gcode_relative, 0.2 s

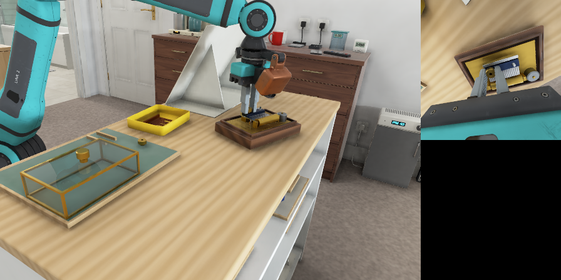R 807 199 71, 0 0 -100, 52 86 0, 18. Camera 1044 -548 334, -38 82 -42, 90 44 5

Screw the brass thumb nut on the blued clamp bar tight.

G91 G1 X-0.3 Y-0.9 Z-0.1 A0.0 B0.0 C-23.7 S11.7
